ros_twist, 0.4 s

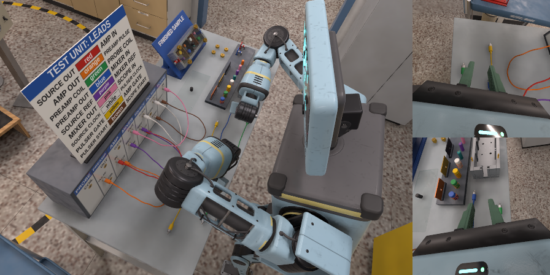R 329 -343 956, 15 -70 -70, -98 -20 0, 32. L 334 143 954, 16 70 -69, 98 -22 1, 32. Base. Camera 256 506 1895, 14 -55 -82, -92 -38 10

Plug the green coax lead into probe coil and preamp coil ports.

right_twist: {linear: {x: -0.093, y: -0.016, z: -0.046}, angular: {x: -0.01, y: 0.01, z: -0.43}}
right_gripper: {position: 0.032}
left_twist: {linear: {x: -0.090, y: 0.024, z: -0.043}, angular: {x: 0.01, y: 0.00, z: 0.41}}
left_gripper: {position: 0.032}
cmd_vel: {linear: {x: 0.000, y: 0.000}, angular: {z: 0.000}}
